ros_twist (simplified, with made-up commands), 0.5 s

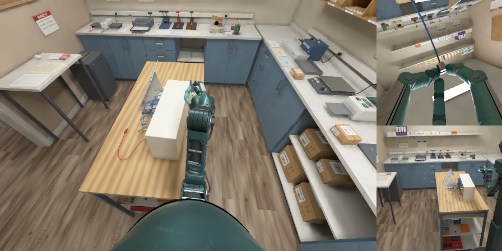R 632 -27 442, 97 24 -3, -15 71 69, 12, tips 0 -7 151, 17 10 155, -14 8 153. Base. Head 0 50. Camera 107 0 822, 64 0 -77, 0 -100 0

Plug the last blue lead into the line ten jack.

twist: {linear: {x: -0.024, y: 0.007, z: 0.007}, angular: {x: 0.01, y: -0.05, z: 0.02}}
gripper: {position: 0.000}
thumb: {thumb_x: 0.000, thumb_y: 0.000, thumb_z: 0.000}
index: {index_x: 0.000, index_y: 0.000, index_z: 0.000}
middle: {middle_x: 0.000, middle_y: 0.000, middle_z: 0.000}
cmd_vel: {linear: {x: 0.000, y: 0.000}, angular: {z: 0.000}}
head: {pan: 0.00, tilt: 0.00}
